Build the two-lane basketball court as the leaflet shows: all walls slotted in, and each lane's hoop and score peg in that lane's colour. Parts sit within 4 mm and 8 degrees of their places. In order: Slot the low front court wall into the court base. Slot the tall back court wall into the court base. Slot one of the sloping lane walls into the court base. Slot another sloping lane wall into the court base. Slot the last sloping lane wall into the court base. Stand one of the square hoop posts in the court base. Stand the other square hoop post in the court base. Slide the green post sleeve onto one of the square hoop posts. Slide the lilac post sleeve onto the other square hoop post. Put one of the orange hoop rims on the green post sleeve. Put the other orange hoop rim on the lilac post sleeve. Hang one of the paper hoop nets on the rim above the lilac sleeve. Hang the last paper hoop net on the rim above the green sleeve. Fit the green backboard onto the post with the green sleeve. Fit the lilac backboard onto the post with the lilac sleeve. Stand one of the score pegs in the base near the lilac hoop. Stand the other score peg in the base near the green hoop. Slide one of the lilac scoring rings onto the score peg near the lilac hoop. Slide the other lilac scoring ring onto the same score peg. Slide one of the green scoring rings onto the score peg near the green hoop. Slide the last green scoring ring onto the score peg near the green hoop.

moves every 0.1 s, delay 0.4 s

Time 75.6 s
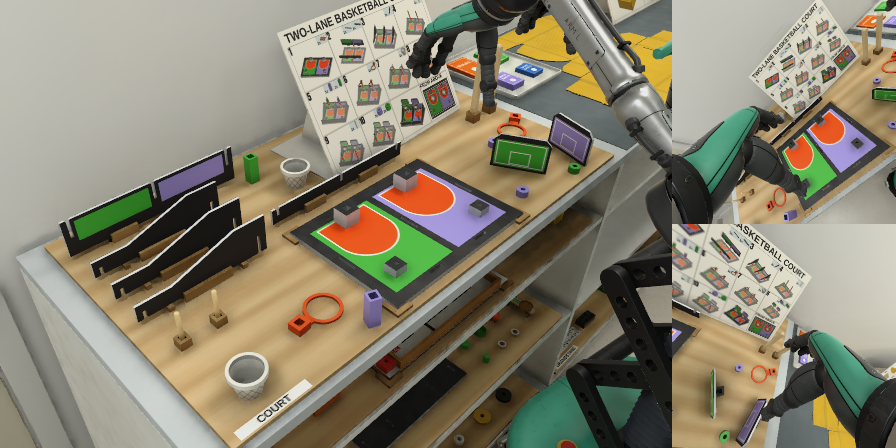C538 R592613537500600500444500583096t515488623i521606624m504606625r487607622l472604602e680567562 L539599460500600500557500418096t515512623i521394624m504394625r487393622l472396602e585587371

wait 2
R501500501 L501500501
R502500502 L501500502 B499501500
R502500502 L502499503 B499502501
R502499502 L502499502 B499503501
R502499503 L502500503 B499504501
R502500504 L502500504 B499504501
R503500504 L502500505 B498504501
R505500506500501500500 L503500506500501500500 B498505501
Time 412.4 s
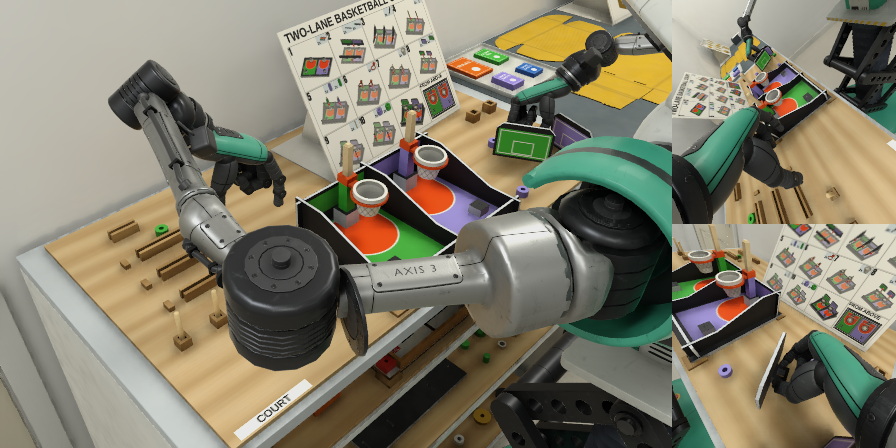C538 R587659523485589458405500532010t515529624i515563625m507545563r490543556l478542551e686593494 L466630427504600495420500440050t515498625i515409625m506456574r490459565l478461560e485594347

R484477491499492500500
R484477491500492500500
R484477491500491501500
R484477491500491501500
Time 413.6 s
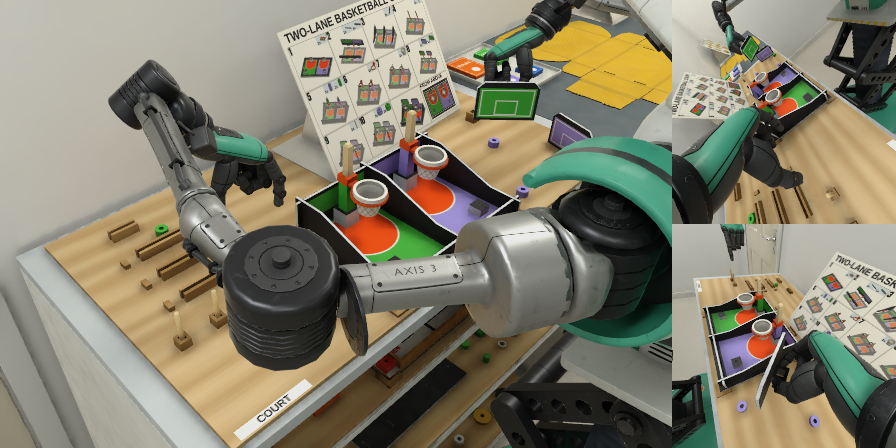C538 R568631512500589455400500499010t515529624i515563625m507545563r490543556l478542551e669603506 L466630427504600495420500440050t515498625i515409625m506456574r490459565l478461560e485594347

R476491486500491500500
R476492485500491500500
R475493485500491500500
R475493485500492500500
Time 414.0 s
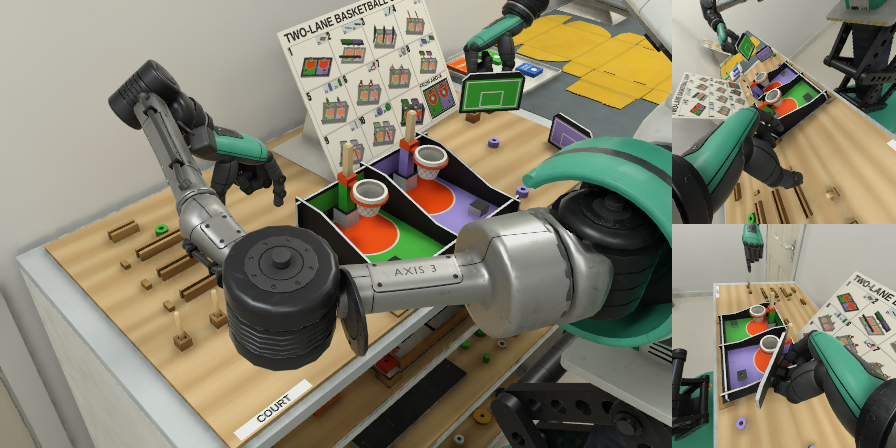C538 R559626507505589455401499487010t515529624i515563625m507545563r490543556l478542551e656606510 L466630427504600495420500440050t515498625i515409625m506456574r490459565l478461560e485594347

R475493485500492500500
R475494484500491500500
R475493485500491501500e467496500
R475493485500492501500e468494499
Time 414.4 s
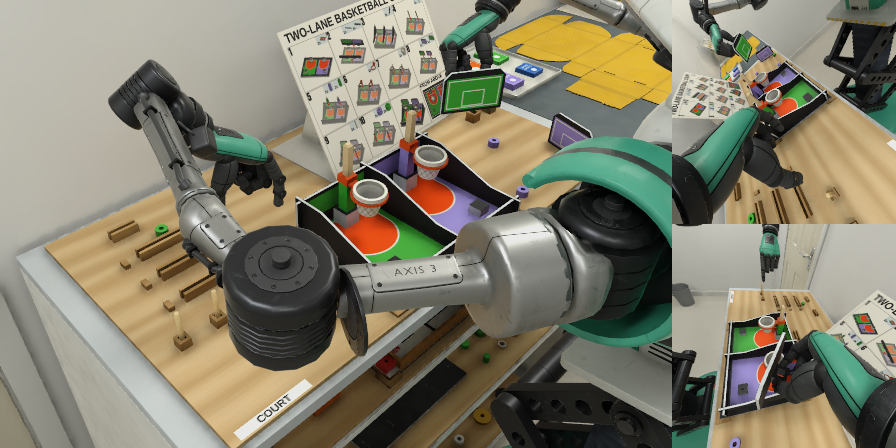C538 R548622500512589456404499472010t515529624i515563625m507545563r490543556l478542551e642608513 L466630427504600495420500440050t515498625i515409625m506456574r490459565l478461560e485594347

R475494485500492500500
R475496485500492500500
R474496485500492500500
R474497485500492500500
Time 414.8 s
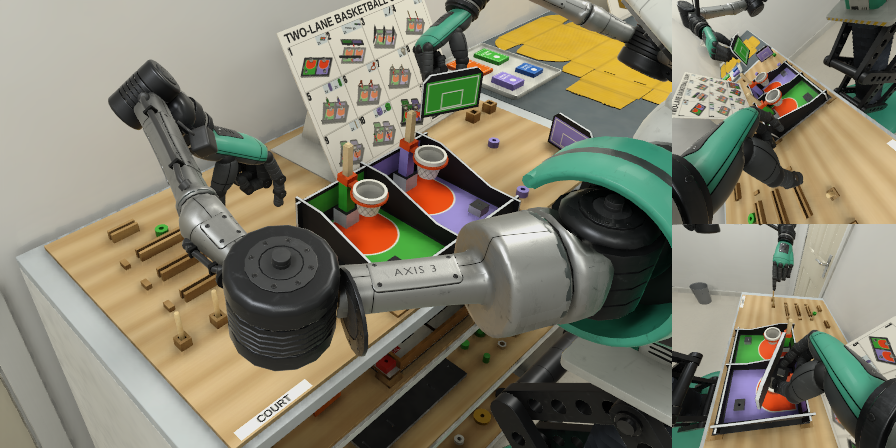C538 R537619493517589458408499460010t515529624i515563625m507545563r490543556l478542551e627606513 L466630427504600495420500440050t515498625i515409625m506456574r490459565l478461560e485594347

R474498486501492501500
R475499486501493501500
R475500486500493501500
R474501486500493500500
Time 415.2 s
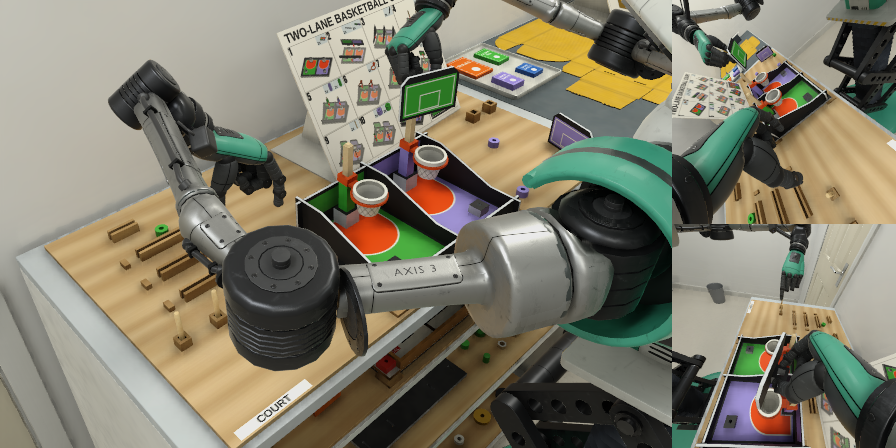C538 R528618488522589460413499450010t515529624i515563625m507545563r490543556l478542551e612605510 L466630427504600495420500440050t515498625i515409625m506456574r490459565l478461560e485594347

R474502486501494500500
R475502486501494501500
R476504487500494501500
R478504489500495501500
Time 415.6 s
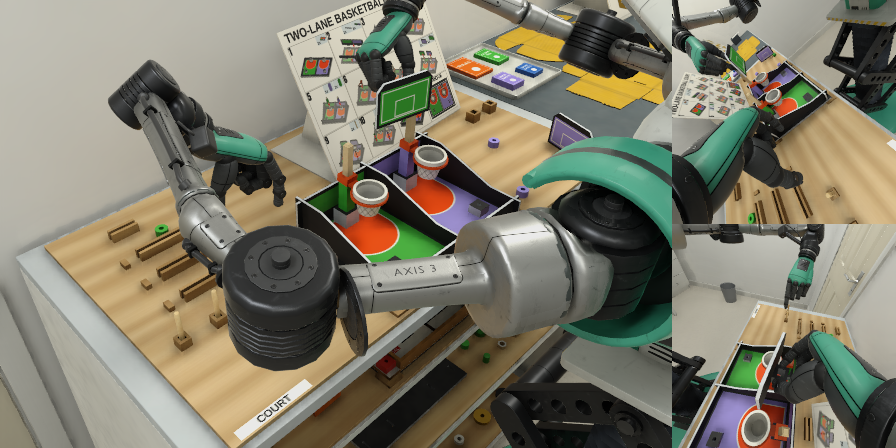C538 R517618482526589463420499441010t515529624i515563625m507545563r490543556l478542551e598602504 L466630427504600495420500440050t515498625i515409625m506456574r490459565l478461560e485594347

R483505491501497500500
R487506492501498500500
R490506494501498501500
R493506496
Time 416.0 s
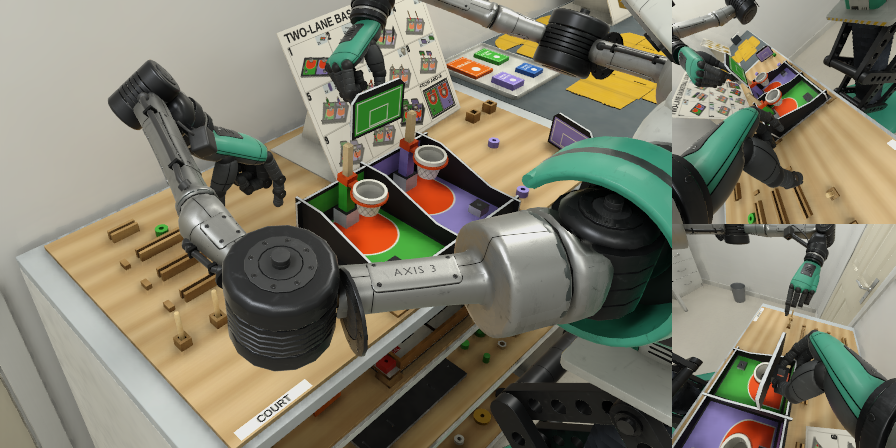C538 R506619476529589466425499433010t515529624i515563625m507545563r490543556l478542551e586599495 L466630427504600495420500440050t515498625i515409625m506456574r490459565l478461560e485594347

R495505497
R496503498
hold
Rt500511498i502489497
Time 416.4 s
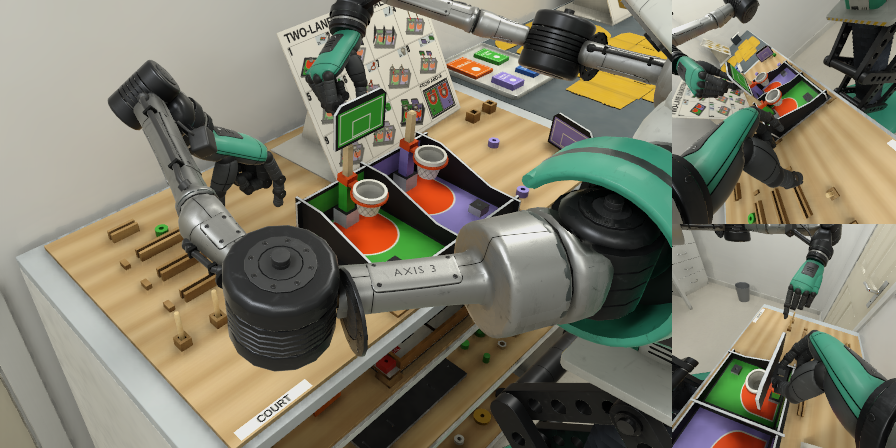C538 R501622473530590468428499431010t515529624i515563625m507545563r490543556l478542551e580597489 L466630427504600495420500440050t515498625i515409625m506456574r490459565l478461560e485594347

hold
hold
hold
hold
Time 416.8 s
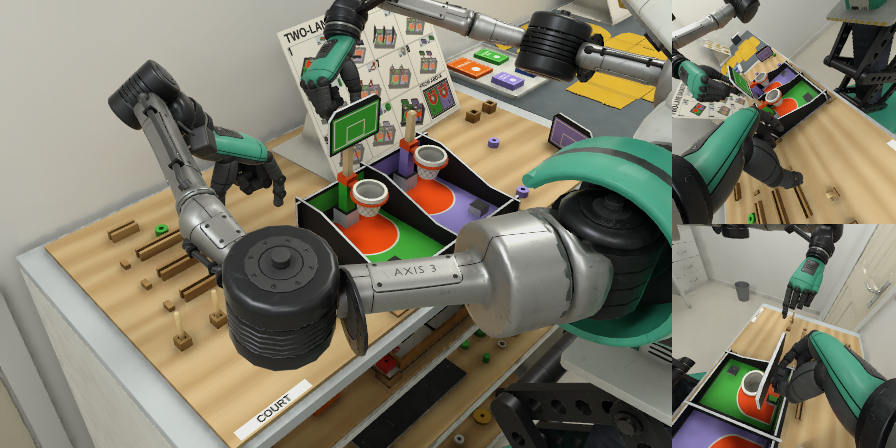C538 R499623472530590468428499431010t515529624i515563625m507545563r490543556l478542551e579597488 L466630427504600495420500440050t515498625i515409625m506456574r490459565l478461560e485594347

hold
R500501499501500499500
R501502499501501498500
R501502500501501498500
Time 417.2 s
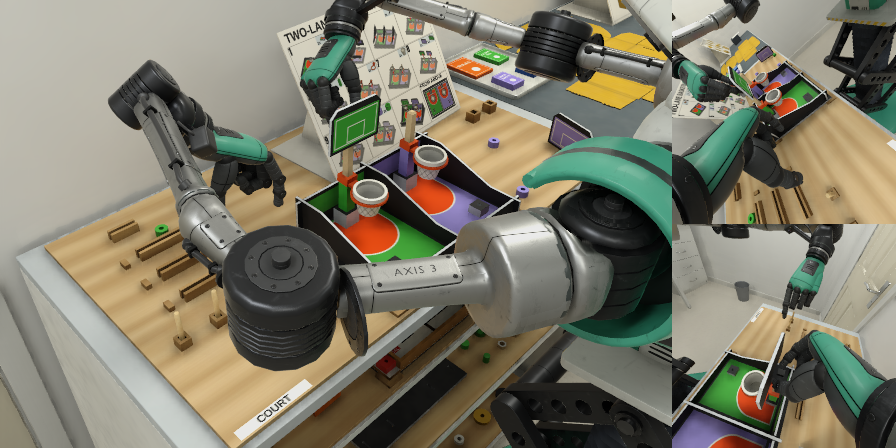C538 R499623473530590468428499431010t514529625i516563625m507545563r490543556l478542551e580597488 L466630427504600495420500440050t515498625i515409625m506456574r490459565l478461560e485594347

hold
R500501500
hold
R500500499500501499500
hold
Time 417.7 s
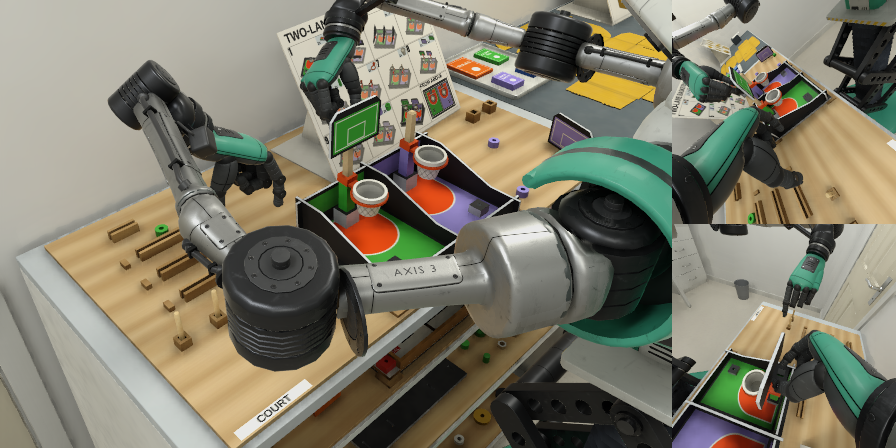C538 R500624472532590469427502432010t514529625i516563625m507545563r490543556l478542551e579597488 L466630427504600495420500440050t515498625i515409625m506456574r490459565l478461560e485594347

R500499500500500500500
Rt502511497
hold
hold
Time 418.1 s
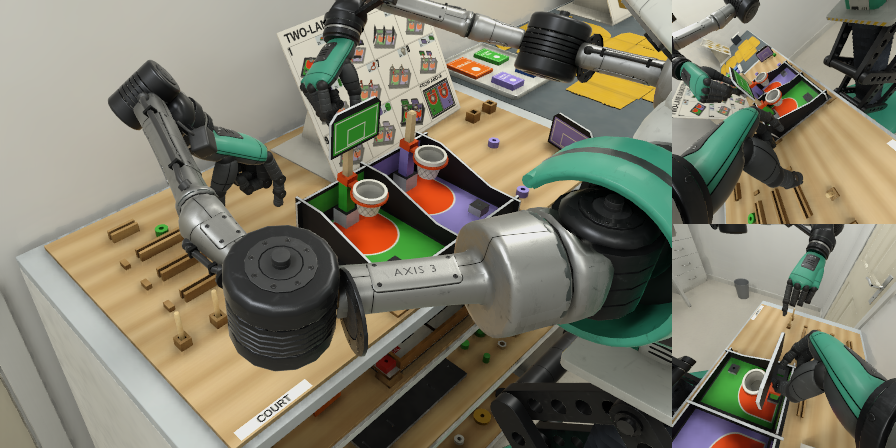C538 R500624472532589469427502432010t514529625i516563625m507545563r490543556l478542551e579597488 L466630427504600495420500440050t515498625i515409625m506456574r490459565l478461560e485594347

hold
hold
R501501501
hold
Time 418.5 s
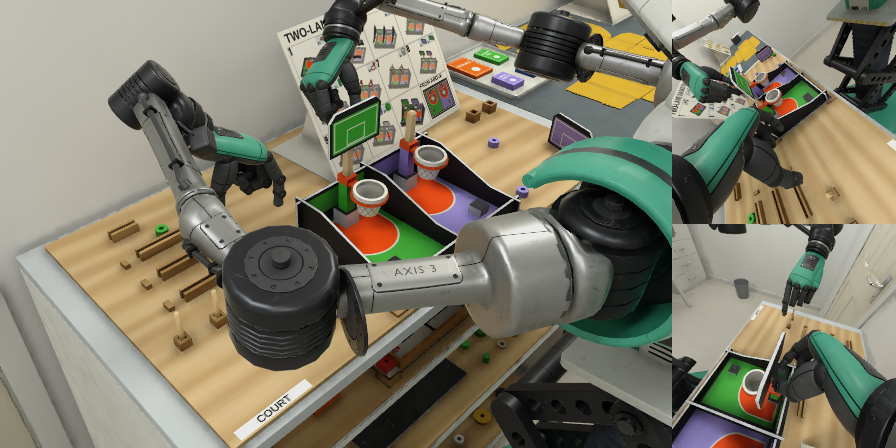C538 R499624472532589469427502432010t515529625i516563625m507545563r490543556l478542551e579597488 L466630427504600495420500440050t515498625i515409625m506456574r490459565l478461560e485594347

R500502500
R500502500
R500502500
R500501500
R501502500e501497501
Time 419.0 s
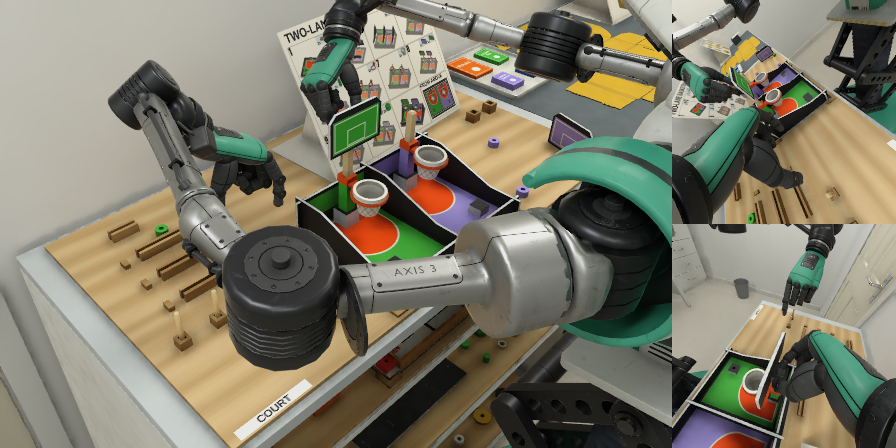C538 R500624473532589469427502432010t515529625i516563625m507545563r490543556l478542551e579598488 L466630427504600495420500440050t515498625i515409625m506456574r490459565l478461560e485594347

R501502500e502498502
hold
R500502500
R500500500
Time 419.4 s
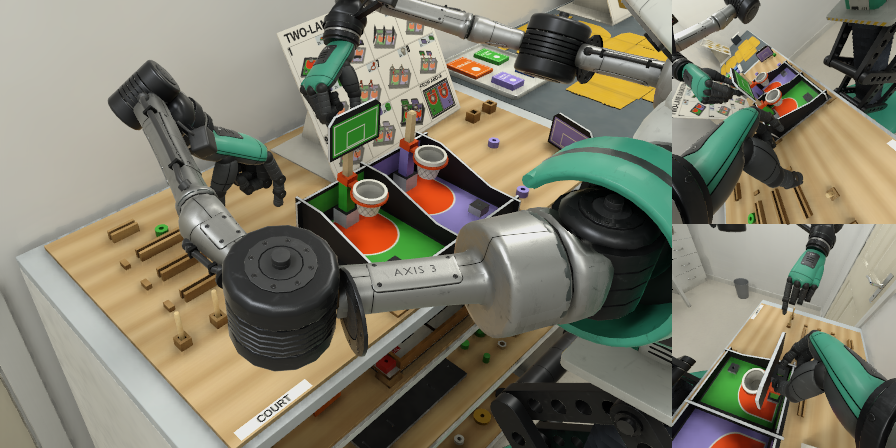C538 R500626473532589469427502432010t515529625i516563625m507545563r490543556l478542551e579598488 L466630427504600495420500440050t515498625i515409625m506456574r490459565l478461560e485593347

hold
hold
hold
hold
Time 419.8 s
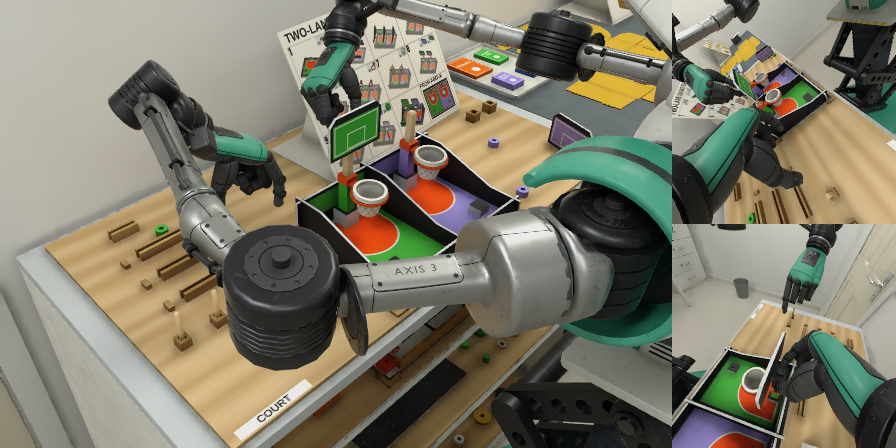C538 R500626473532589469427502432010t515529625i516563625m507545563r490543556l478542551e580598488 L466630427504600495420500440050t515498625i515409625m506456574r490459565l478461560e485593347

R500501500
R500503500
R500505499
R500506499
R500506500
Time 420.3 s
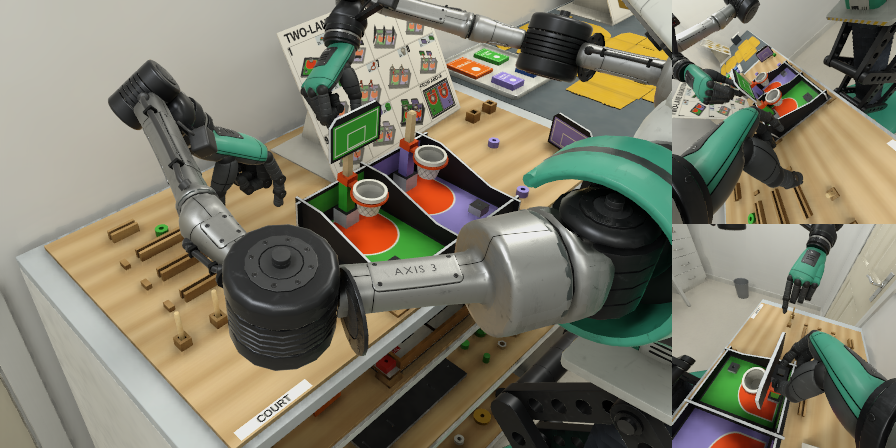C538 R500626473532589469427502432010t515529625i516563625m507545563r490543556l478542551e580598488 L466630427504600495420500440050t515498625i515409625m506456574r490459565l478461560e485593347

R500507501500499501500
R500508501
R499509500
R499510500
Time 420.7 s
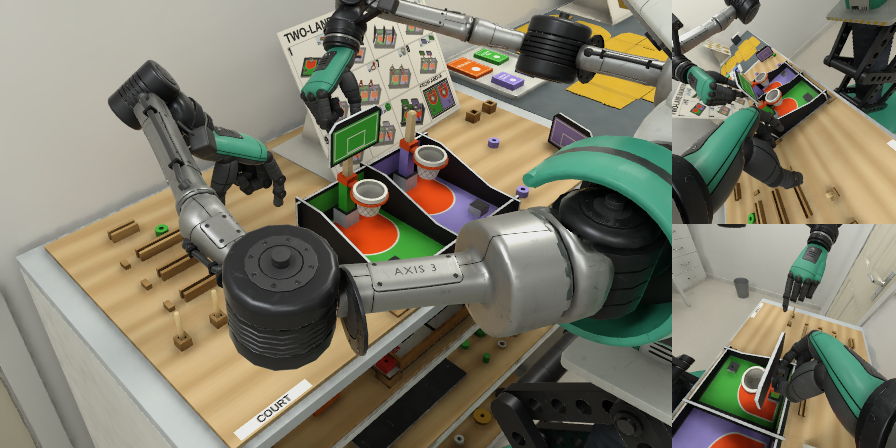C538 R500628473532589469427502432010t515529625i516563625m507545563r490543556l478542551e580599488 L466630427504600495420500440050t515498625i515409625m506456574r490459565l478461560e485593347

R500510500499500499500
R500510500
R500510500
R500510501
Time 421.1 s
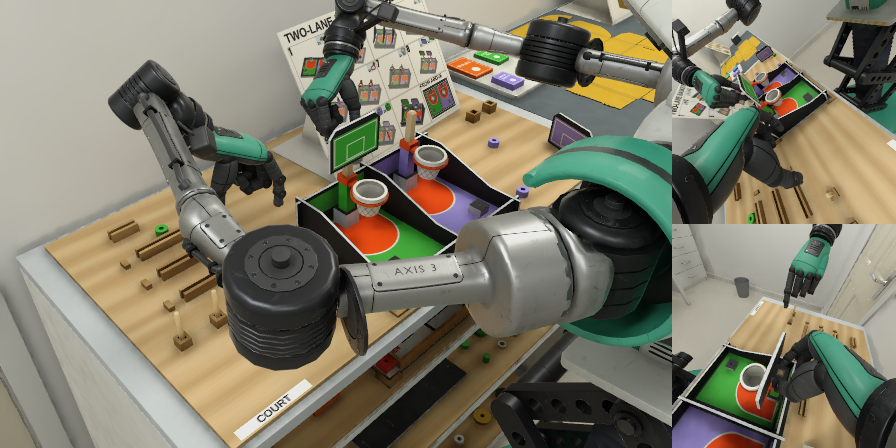C538 R499632473532590469427502431010t515529625i516563625m507545563r490543556l478542551e580601488 L466630427504600495420500440050t515498625i515409625m506456574r490459565l478461560e485593347

R500508501
R500506500
R500504500
R500503500
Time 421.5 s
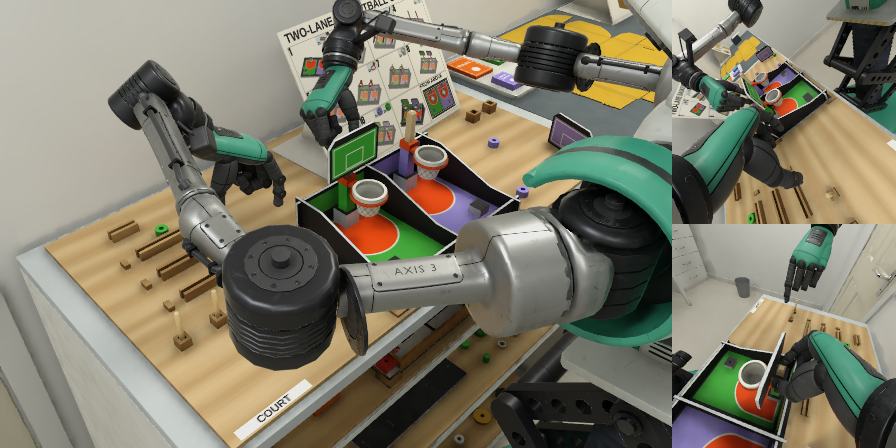C538 R499637473532589468427502431010t515529625i516563625m507545563r490543556l478542551e579603487 L466630427504600495420500440050t515498625i515409625m506456574r490459565l478461560e485593347

hold
hold
hold
hold
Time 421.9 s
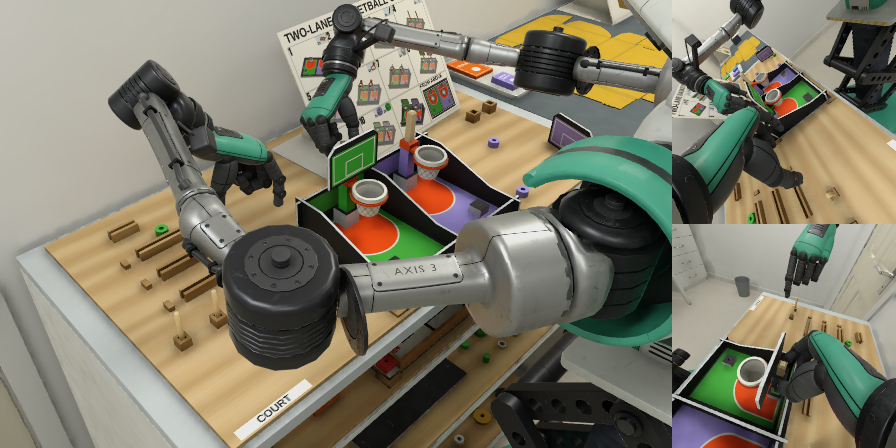C538 R499639473532589468427502431010t515529625i516563625m507545563r490543556l478542551e579604487 L466630427504600495420500440050t515498625i515409625m506456574r490459565l478461560e485593347

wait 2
Rt501506499i501495499
Rt501500500i500499500
Rt500499500i500501500
Rt500498500i500502500
Rt500498500i500502500
Rt500498500i500503500
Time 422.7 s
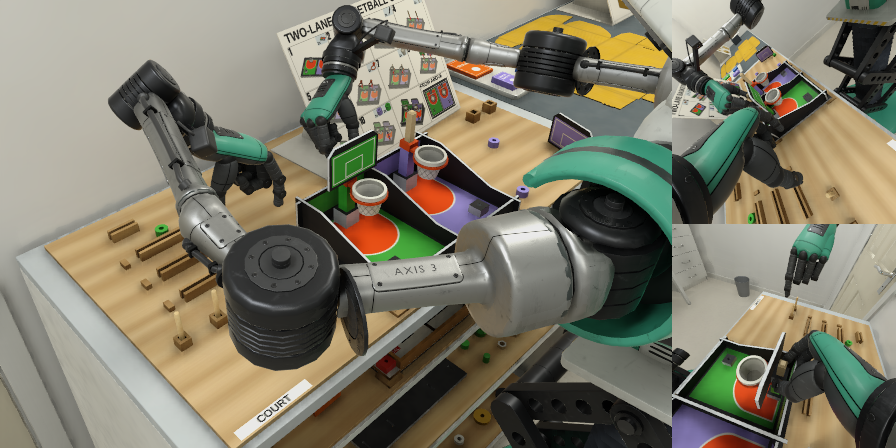C538 R499639473532589468427502431011t516529625i516564626m507545563r490543556l478542551e579604487 L466630427504600495420500440050t515498625i515409625m506456574r490459565l478461560e485593347

R500500500t500493500i500508500m500499504r500498504l500499503
Rt499492500i499509500m500498507
Rm500498507r500498507l501498506
Rm499500506r500500504l500499503
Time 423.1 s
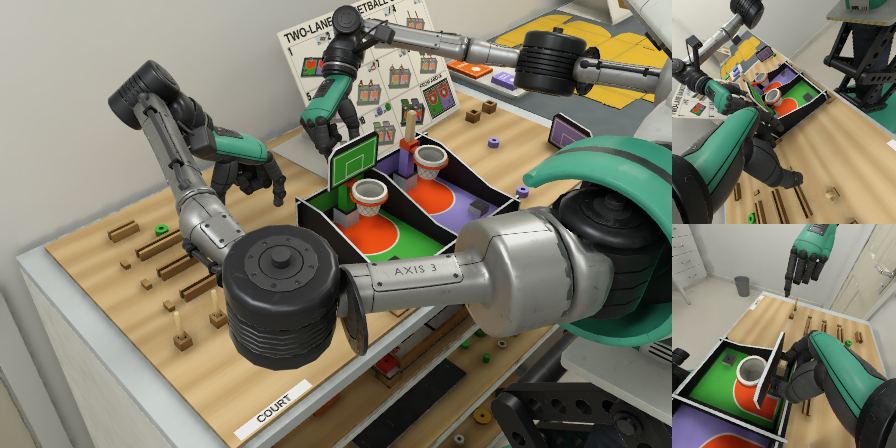C538 R499640473532589468427502431015t516526625i516567626m507545563r490543556l478542551e579604487 L466630427504600495420500440050t515498625i515409625m506456574r490459565l478461560e485593347

Rm499501504r500500504l500500503
Rm500501503r500500502l500500502
Rr500500502
Rr500499502l501499502
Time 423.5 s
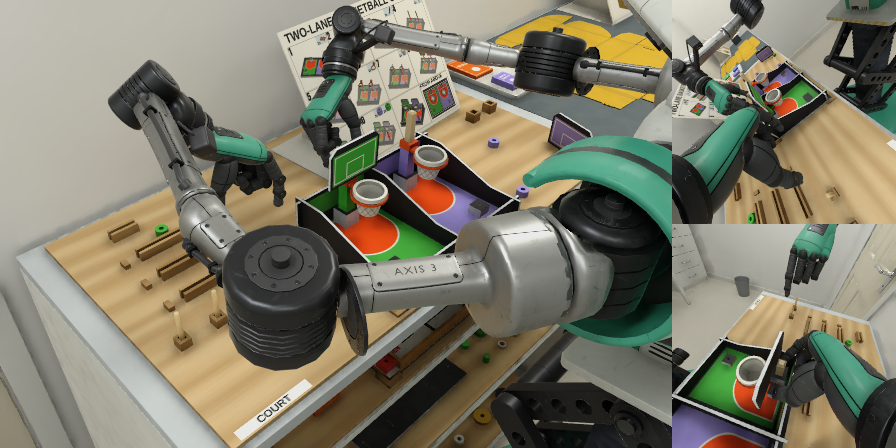C538 R499640473532589468427502431025t515519625i515575626m507543571r490541562l478540556e579604487 L466630427504600495420500440050t515498625i515409625m506456574r490459565l478461560e485593347

Rm500500501
R501500500
Rr500500501l500500501
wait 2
R500494500
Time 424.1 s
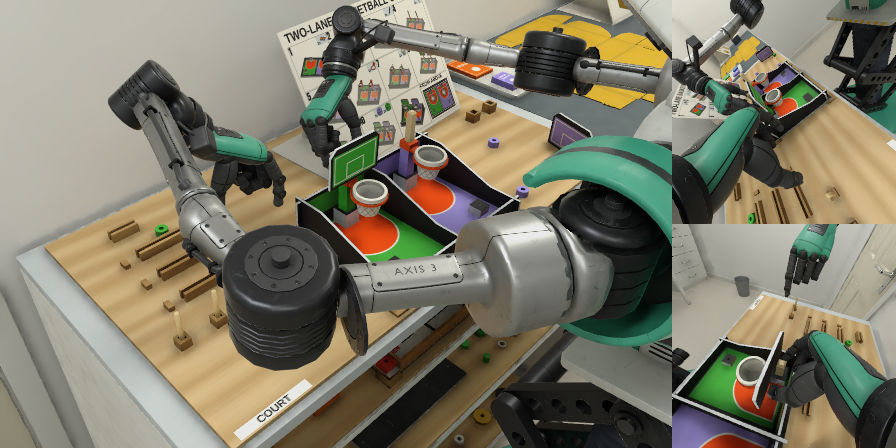C538 R499640473532589468427502431026t515518625i515576626m506544574r490540566l479539559e579604487 L466630427504600495420500440050t515498625i515409625m506456574r490459565l478461560e485593347

R500487500
R500480500500500501500
R500477500501500502500
R501475501
R501474501501500501500
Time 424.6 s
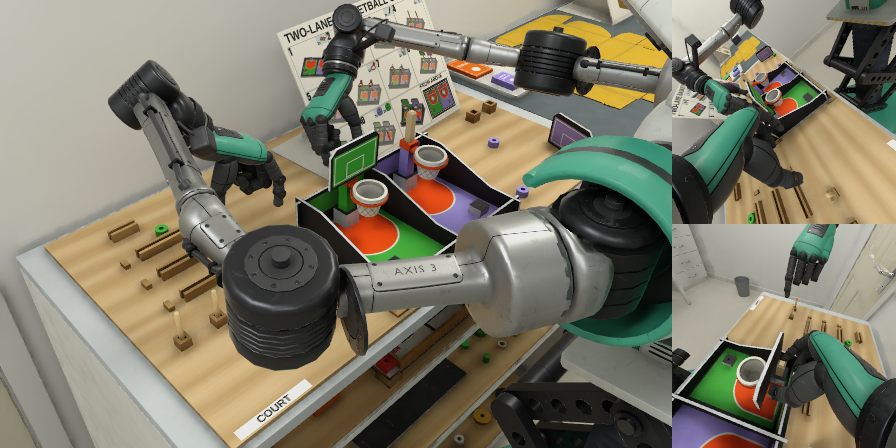C538 R499636473532589468427502431026t515518625i515576626m506544574r490540566l479539560e579603487 L466630427504600495420500440050t515498625i515409625m506456574r490459565l478461560e485593347

R502474501501501501500
R505475504501503501500e509490511
R518482514500507501500e527500527
R532491524500512501500e545512539
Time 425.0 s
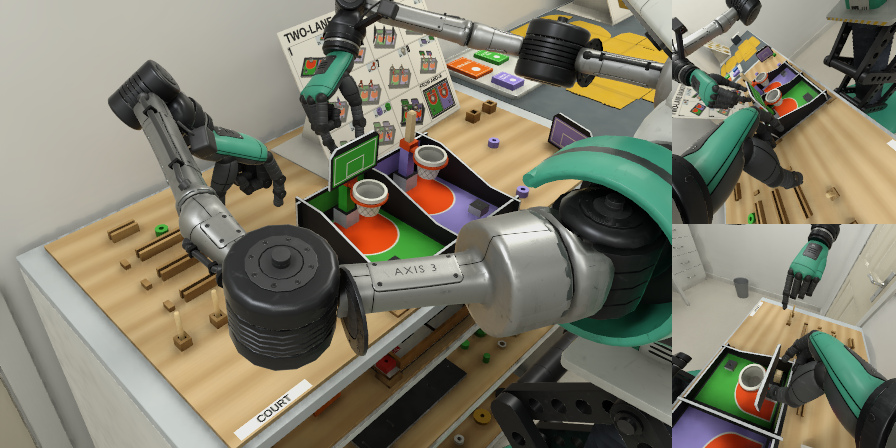C538 R499626473530590469427501432026t515518625i515576626m506544574r490540566l479539560e579598488 L466630427504600495420500440050t515498625i515409625m506456574r490459565l478461560e485593347

R540495528499515501500e554515539
R541497529499516500500e554513533
R540497528499516499500e553510526
R540498527500515499500
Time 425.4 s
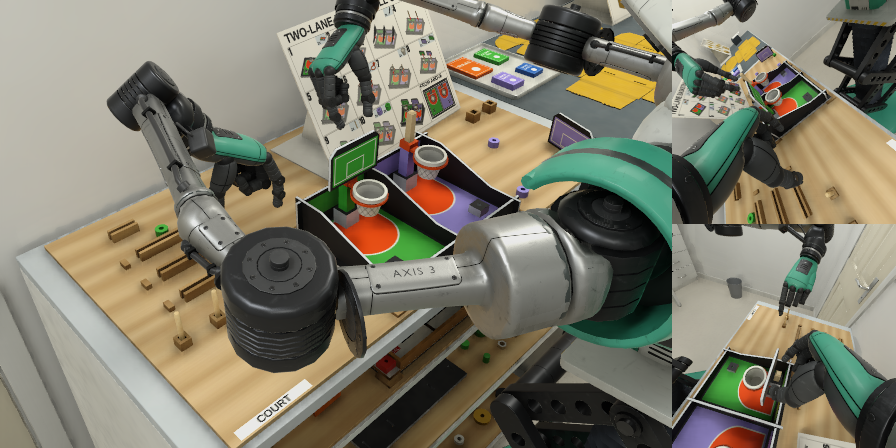C538 R508619480524591467419500442026t515518625i515576626m506544574r490540566l479539560e590599498 L466630427504600495420500440050t515498625i515409625m506456574r490459565l478461560e485593347

R540496527500515500500
R541499527499515500500
R541500526499515500500
R541501524500516500500e553499502
